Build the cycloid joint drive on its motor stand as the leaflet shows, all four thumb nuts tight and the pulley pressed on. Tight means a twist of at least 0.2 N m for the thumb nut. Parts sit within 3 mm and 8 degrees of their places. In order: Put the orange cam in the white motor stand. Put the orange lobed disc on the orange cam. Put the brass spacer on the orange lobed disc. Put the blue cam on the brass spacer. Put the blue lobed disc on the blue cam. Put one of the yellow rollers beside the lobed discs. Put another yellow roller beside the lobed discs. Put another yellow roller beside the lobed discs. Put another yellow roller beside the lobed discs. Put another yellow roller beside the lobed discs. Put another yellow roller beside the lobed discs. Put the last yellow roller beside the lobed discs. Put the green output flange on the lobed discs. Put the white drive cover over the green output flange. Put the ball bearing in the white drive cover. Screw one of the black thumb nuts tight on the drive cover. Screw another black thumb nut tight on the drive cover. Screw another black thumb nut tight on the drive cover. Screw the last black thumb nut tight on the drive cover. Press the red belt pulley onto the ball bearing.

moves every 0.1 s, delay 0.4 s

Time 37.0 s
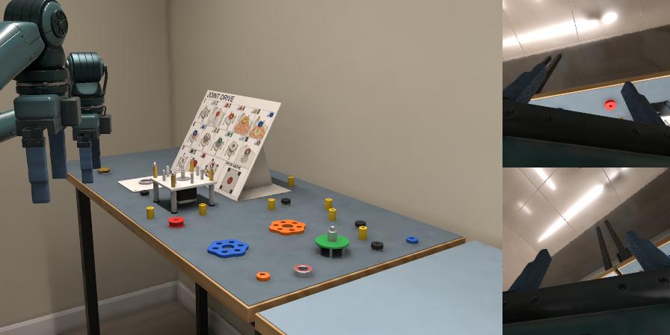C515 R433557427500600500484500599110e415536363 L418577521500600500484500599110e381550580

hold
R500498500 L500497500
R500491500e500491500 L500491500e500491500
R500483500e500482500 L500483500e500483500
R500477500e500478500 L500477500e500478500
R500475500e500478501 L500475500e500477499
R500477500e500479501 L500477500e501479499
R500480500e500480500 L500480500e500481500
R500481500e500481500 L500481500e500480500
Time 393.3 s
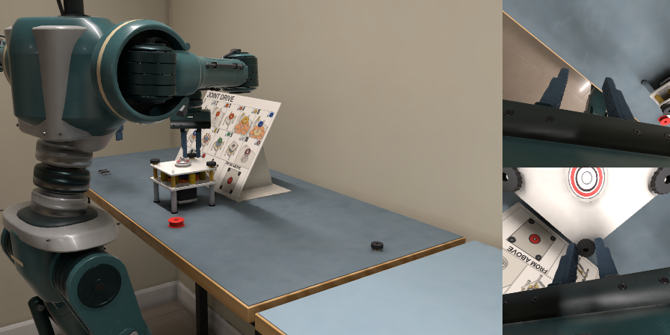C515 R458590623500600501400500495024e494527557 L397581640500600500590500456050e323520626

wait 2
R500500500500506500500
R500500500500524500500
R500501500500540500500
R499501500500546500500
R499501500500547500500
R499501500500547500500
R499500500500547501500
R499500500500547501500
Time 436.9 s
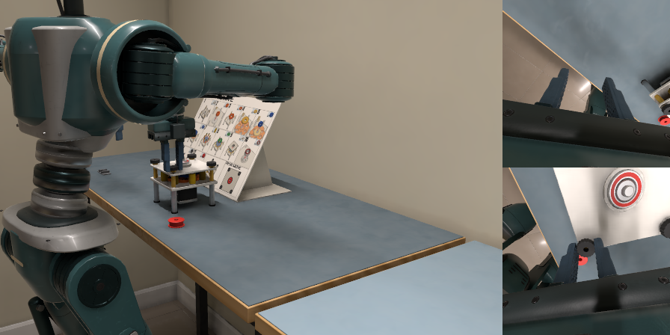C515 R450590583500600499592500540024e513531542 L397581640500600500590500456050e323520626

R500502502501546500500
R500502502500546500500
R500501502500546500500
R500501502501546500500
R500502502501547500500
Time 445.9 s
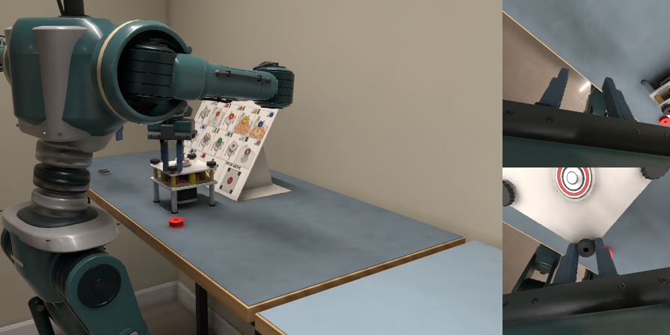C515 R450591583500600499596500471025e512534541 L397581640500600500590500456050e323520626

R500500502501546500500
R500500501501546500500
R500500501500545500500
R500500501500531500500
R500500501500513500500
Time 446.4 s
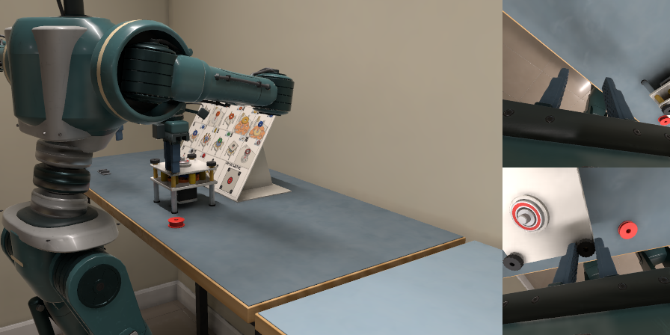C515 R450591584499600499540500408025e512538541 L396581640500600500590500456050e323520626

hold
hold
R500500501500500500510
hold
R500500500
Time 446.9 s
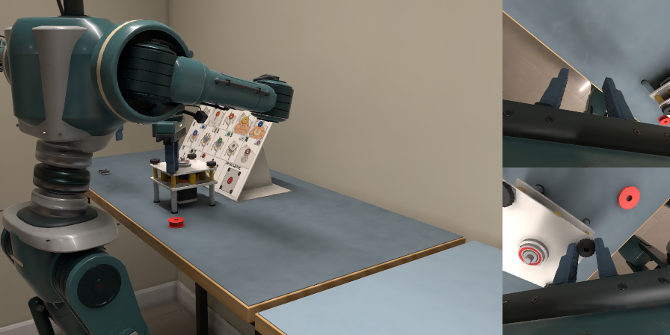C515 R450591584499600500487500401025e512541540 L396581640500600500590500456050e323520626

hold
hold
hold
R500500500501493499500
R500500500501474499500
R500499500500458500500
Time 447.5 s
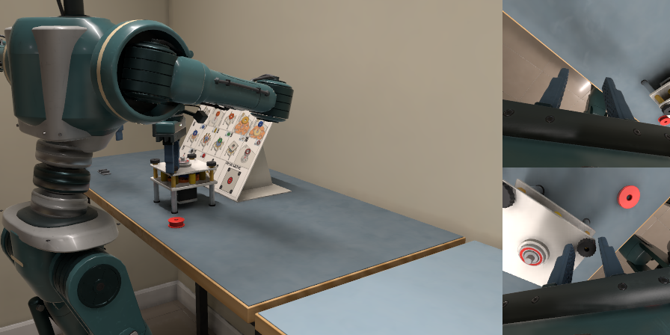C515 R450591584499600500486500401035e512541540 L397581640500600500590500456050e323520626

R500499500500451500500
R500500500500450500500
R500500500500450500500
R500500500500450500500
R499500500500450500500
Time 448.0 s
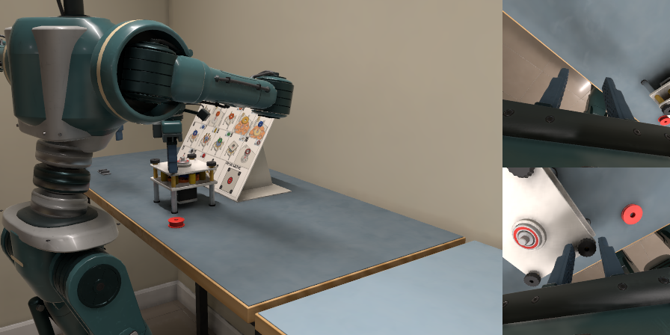C515 R450590584500600501540500408035e512538541 L397581640500600500590500456050e323520626

R500500500500450500500
R500500500500450500500
R500500500500450500500
R500500500500450500500
R501500500500450500500
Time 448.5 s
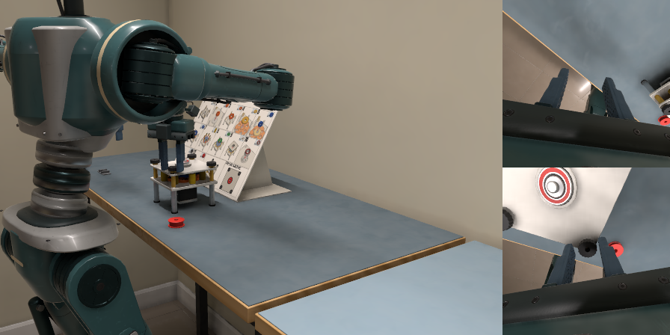C515 R450591584500600500598500480035e512534541 L396581640500600500590500456050e323520626

R500500500500450500500
R500500500500450500500
R500500500500450500500
R500500500499450500500
R500500500499450500500
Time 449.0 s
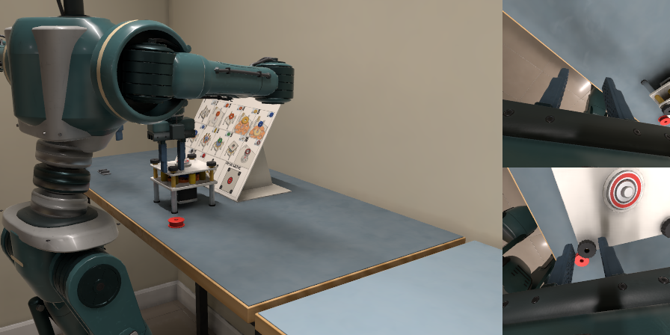C515 R450591583500600500573500568035e513531542 L397581640500600500590500456050e323520626

R500500500500449500500
R500500500500450500500
R500500500500450500500
R500500500500450500500
R500500500500450500500
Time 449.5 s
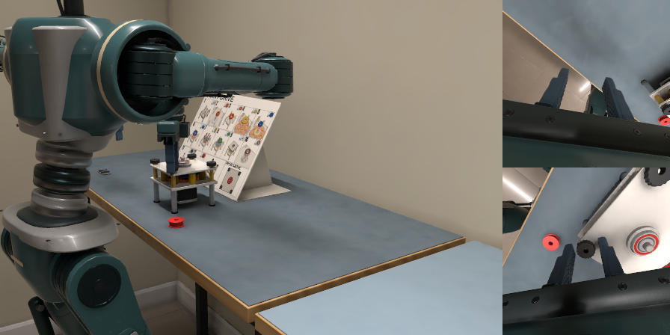C515 R450591583500600499487501599035e512528542 L396581640500600500590500456050e323520626

R500500500500449500500
R500500500500449500500
R500500500500450500500
R500500501500450500500
R500500500499450500500
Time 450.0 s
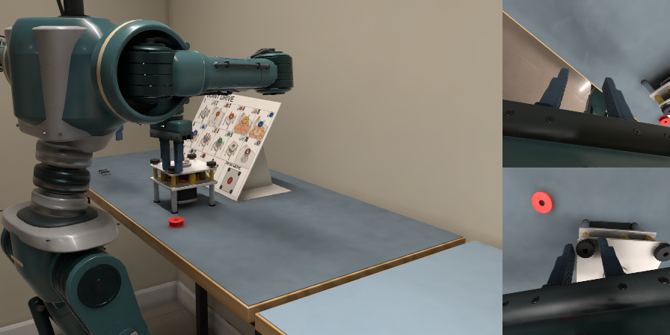C515 R451591584501600500412501547035e512526543 L397581640500600500590500456050e323520626

R501500500499457500500
R501500500500475500500
R500500500
hold
hold
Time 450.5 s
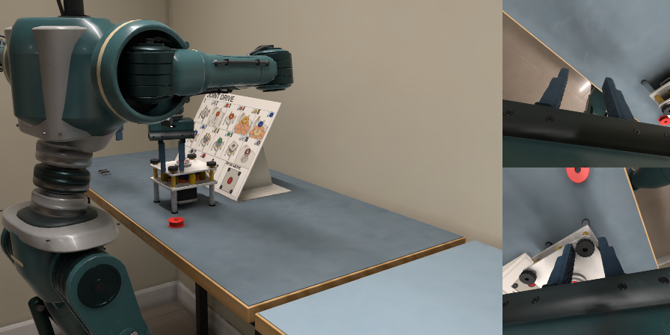C515 R450591584500600500409500458035e512524543 L396581640500600500590500456050e323520626

R500500500500500500497
hold
R500500500500500500497
R500500500500500500497
hold
R500500500500500500497
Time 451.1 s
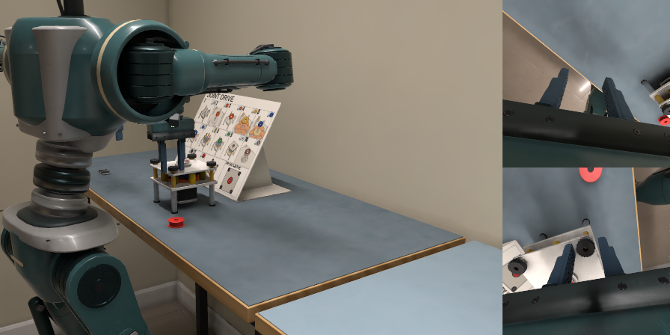C515 R450591584500600500412501452032e512524543 L397581640500600500590500456050e323520626

hold
R500500500500500500497
hold
R500500500500500500497
hold
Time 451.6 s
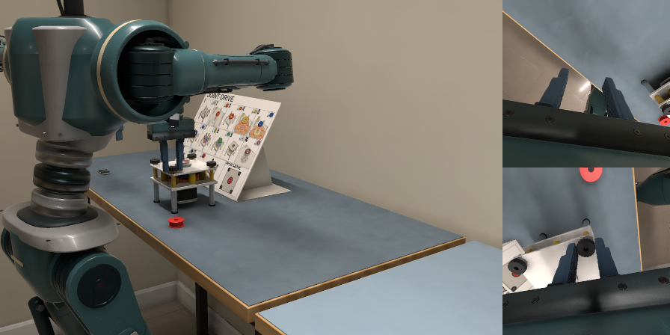C515 R450591584501600500412501452026e512524543 L397581640500600500590500456050e323520626

hold
R500500500500506500500
R500500500500523500500
R500501500500539500500
R500501500500545500500
R499501500500545500500
R499501500500545500500
R499500500500546500500
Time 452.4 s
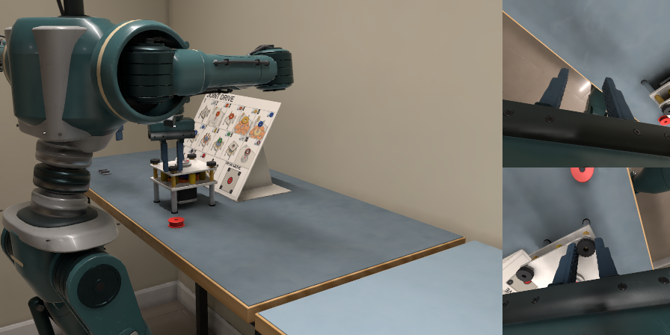C515 R451591584501600500402501482025e512525543 L397581640500600500590500456050e323520626

R499500500500546500500
R499500500501545500500
R498500500501545500500
R498500500500546500500
R498500500500546500500
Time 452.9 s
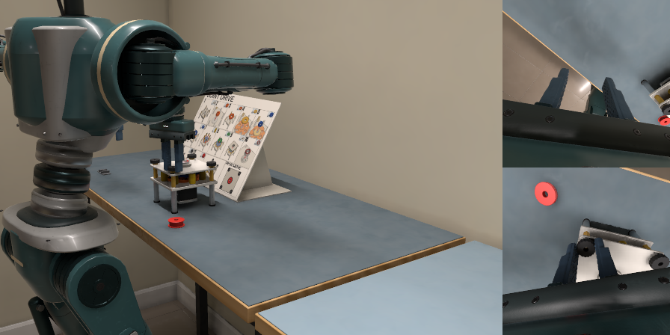C515 R451591584501600499423501564025e512526543 L397581640500600500590500456050e323520626

R498500500500545500500
R498500501500545501500
R498500501501545501500
R498500501501546500500
R498500501500546500500
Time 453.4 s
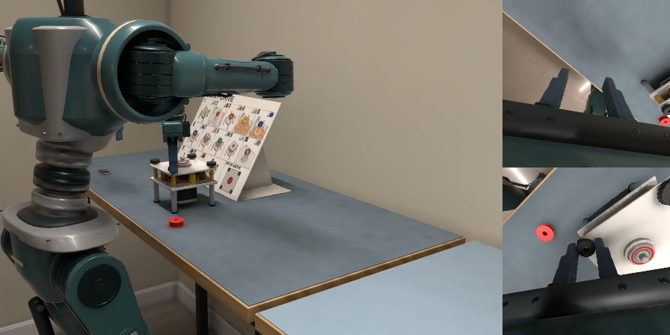C515 R451591583501600499499501600025e512528542 L397581640500600500590500456050e323520626

R498500502500545500500
R498500502501545500500
R498500502501546500500
R498500502501546500500
R499500502501545500500
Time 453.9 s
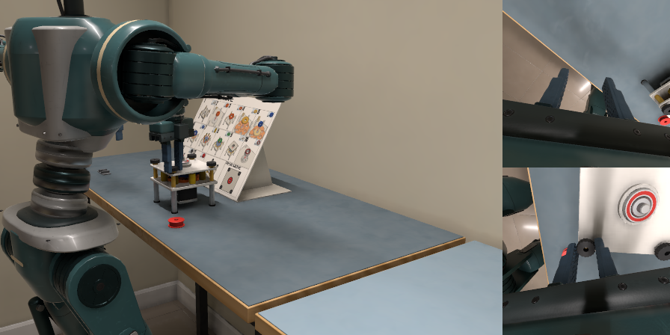C515 R451591583501600499575501566025e513531542 L397581640500600500590500456050e323520626

R499500502501545500500
R499500502501546500500
R499500502501546500500
R499500502501545500500
R500500502501545500500
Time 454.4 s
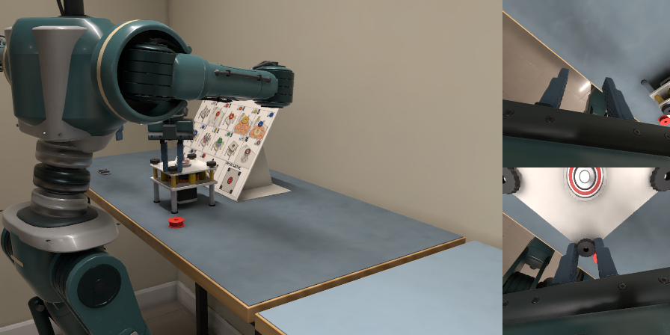C515 R450591583500600499599500485025e512534541 L396581640500600500590500456050e323520626

R500500502501545500500
R500500502501546500500
R500500502501546500500
R500500502501546500500
R500500501500537500500
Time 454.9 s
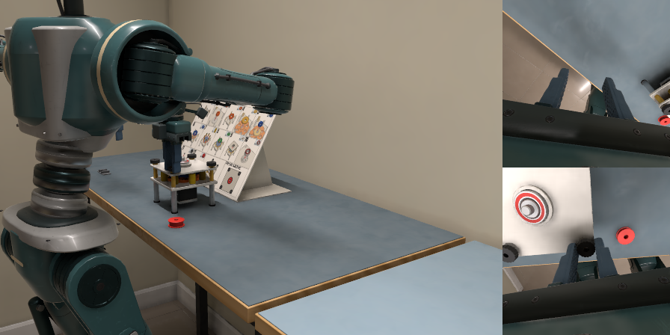C515 R450591583500600500553500415025e512537541 L396581640500600500590500456050e323520626

R500499501500519500500
hold
hold
R500499501500499500510
hold
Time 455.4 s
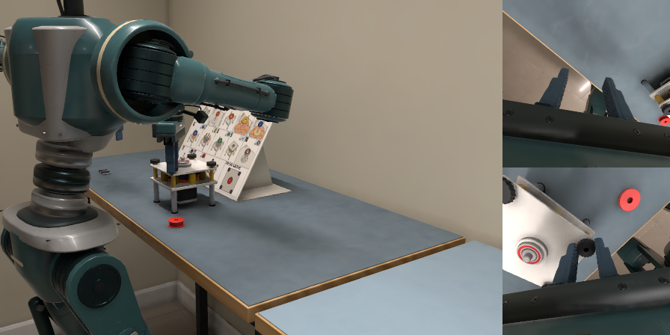C515 R450591584500600500487500401025e511541540 L396581640500600500590500456050e323520626

hold
hold
hold
hold
R500500499501498499500
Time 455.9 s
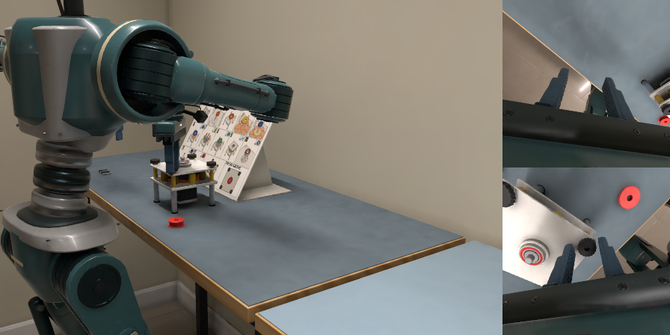C515 R450591584500600500487500401035e511541541 L397581640500600500590500456050e323520626

R500500499501481500500
R500500500500461500500
R500500500500452500500
R500500500500450500500
R500501500500450500500
R500500500500450500500
R500500500500450500500
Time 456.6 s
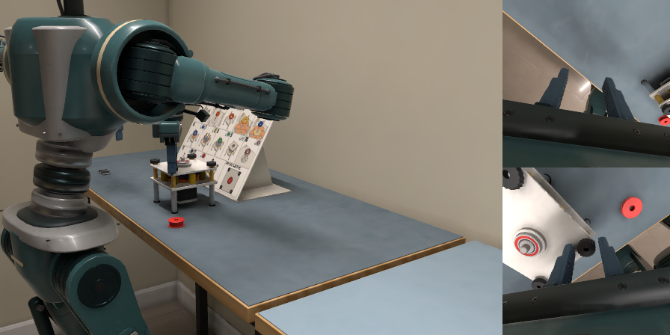C515 R450591584500600501526501403035e512538541 L397581640500600500590500456050e323520626

R500500500500450500500
R500500500500450500500
R500500500500450500500
R500500500500450500500
R500500500500450500500
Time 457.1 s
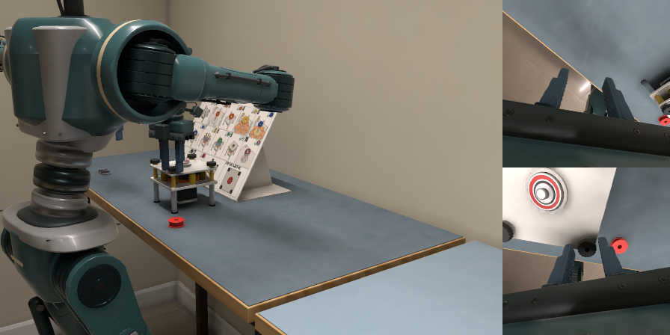C515 R450591584500600500594500465035e513534541 L396581640500600500590500456050e323520626

R500500500500449500500
R500499501500450500500
R500499501500450500500
R500500500500450500500
R500501499500450500500
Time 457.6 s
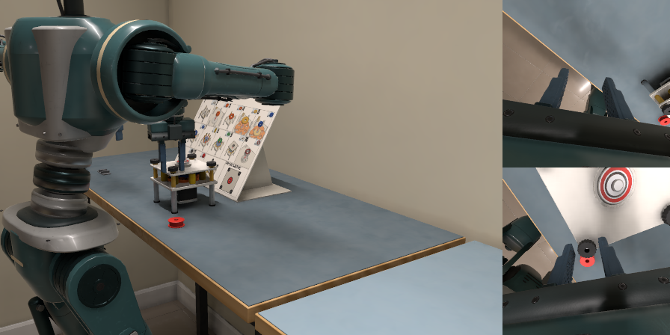C515 R450591583500600500583500556035e513531542 L397581640500600500590500456050e323520626

R500500500500450500500
R500499500500450500500
R500500500500449500500
R500500500499449500500
R500500500499450500500
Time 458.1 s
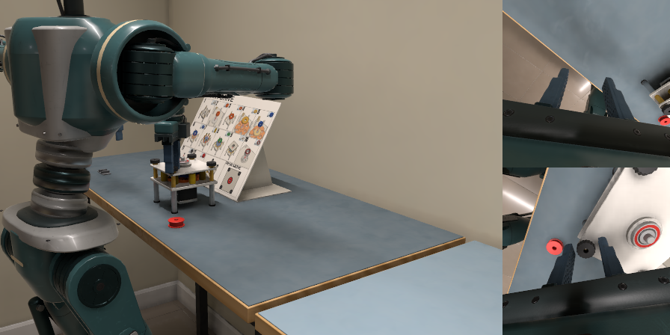C515 R450591583500600500502500600035e513528542 L397581640500600500590500456050e323520626

R500500500500450500500
R501500500500450500500
R501500500500450500500
R500500500500450500500
R499500500500450500500
